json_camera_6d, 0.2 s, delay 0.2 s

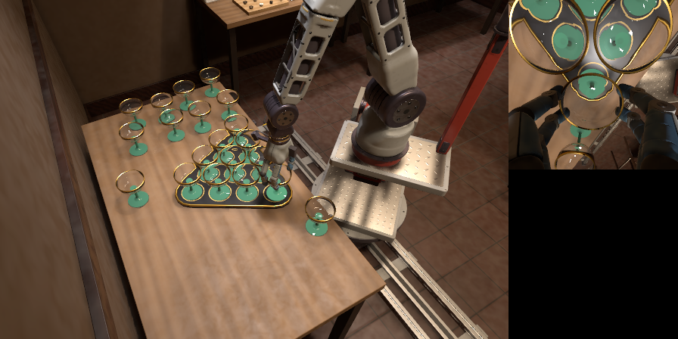R 73 13 1081, 3 66 75, 52 -65 56, 72, tips 18 -47 147, 18 41 147, -18 41 147, -18 -45 147. Base. Camera 927, -2 -67 -75
{"arm": {"position": [0.073, 0.013, 1.081], "rotation": [-0.853, -0.375, 0.363, 0.522, -0.646, 0.557], "gripper": 0.072, "thumb": [0.018, -0.047, 0.147], "index": [0.018, 0.041, 0.147], "middle": [-0.018, 0.041, 0.147], "ring": [-0.018, -0.045, 0.147]}, "base": [0.000, 0.000, 0.000]}

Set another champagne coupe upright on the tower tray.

{"arm": {"position": [0.071, 0.015, 1.086], "rotation": [-0.853, -0.376, 0.363, 0.522, -0.646, 0.557], "gripper": 0.057, "thumb": [0.018, -0.041, 0.147], "index": [0.018, 0.028, 0.146], "middle": [-0.018, 0.029, 0.146], "ring": [-0.018, -0.029, 0.146]}, "base": [0.000, 0.000, 0.000]}
